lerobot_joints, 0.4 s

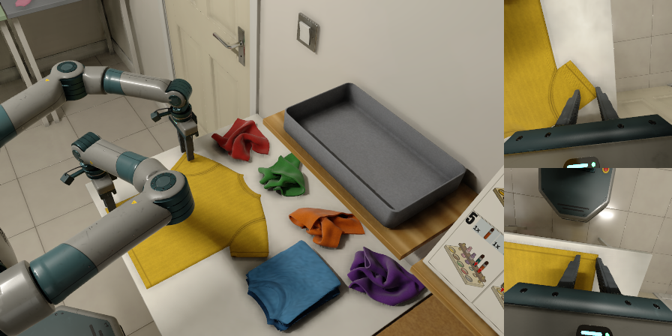R joints 94 -5 -99 108 -90 81 -68, 404 148 22, 0 0 -100, 0 100 0, 38. L joints 89 33 -93 77 89 -86 44, 716 238 22, 0 0 -100, 0 100 0, 38. Torso joints 581. Base. Camera 310 -815 1115, 37 58 -73, 84 -54 0
{"right_j1.pos": 93.7, "right_j2.pos": -4.5, "right_j3.pos": -98.6, "right_j4.pos": 108.1, "right_j5.pos": -89.6, "right_j6.pos": 80.5, "right_j7.pos": -67.6, "right_grip.pos": 30, "left_j1.pos": 88.7, "left_j2.pos": 33.0, "left_j3.pos": -92.7, "left_j4.pos": 77.0, "left_j5.pos": 89.4, "left_j6.pos": -86.4, "left_j7.pos": 44.1, "left_grip.pos": 30, "t1.pos": 580.6, "forward.pos": 0.0, "left.pos": 0.0, "turn_left.pos": 0.0}

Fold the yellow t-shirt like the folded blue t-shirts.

{"right_j1.pos": 94.3, "right_j2.pos": -4.7, "right_j3.pos": -99.4, "right_j4.pos": 108.1, "right_j5.pos": -89.3, "right_j6.pos": 79.5, "right_j7.pos": -67.5, "right_grip.pos": 30, "left_j1.pos": 88.6, "left_j2.pos": 33.1, "left_j3.pos": -92.7, "left_j4.pos": 77.1, "left_j5.pos": 89.3, "left_j6.pos": -86.2, "left_j7.pos": 44.2, "left_grip.pos": 30, "t1.pos": 579.5, "forward.pos": 0.0, "left.pos": 0.0, "turn_left.pos": 0.0}
